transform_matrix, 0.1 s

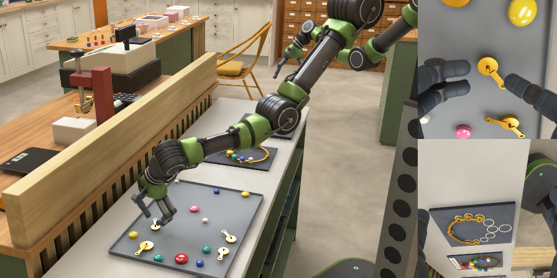R 700 -229 993, -14 22 -97, -84 -54 0, 126, tips 0 -75 146, 12 74 147, -12 74 147. L 253 819 858, 0 -1 -100, 96 29 0, 32, tips 0 25 130, 12 -24 131, -12 -24 131. Base. Camera -712 1380 1608, 72 -57 -41, -62 -79 0
right matrix: 0.524 -0.840 -0.143 0.700 -0.812 -0.543 0.216 -0.229 -0.258 0.003 -0.966 0.993; gripper: 0.126; thumb: 0.000 -0.075 0.146; index: 0.012 0.074 0.147; middle: -0.012 0.074 0.147
left matrix: -0.288 0.958 0.004 0.253 0.958 0.288 -0.012 0.819 -0.013 0.000 -1.000 0.858; gripper: 0.032; thumb: 0.000 0.025 0.130; index: 0.012 -0.024 0.131; middle: -0.012 -0.024 0.131
base: 0.000 0.000 0.000

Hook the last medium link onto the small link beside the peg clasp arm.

right matrix: 0.524 -0.840 -0.143 0.700 -0.811 -0.543 0.217 -0.229 -0.260 0.002 -0.966 0.993
left matrix: -0.288 0.958 0.001 0.253 0.958 0.288 -0.001 0.819 -0.002 0.001 -1.000 0.849; middle: -0.012 -0.023 0.131
base: 0.000 0.000 0.001
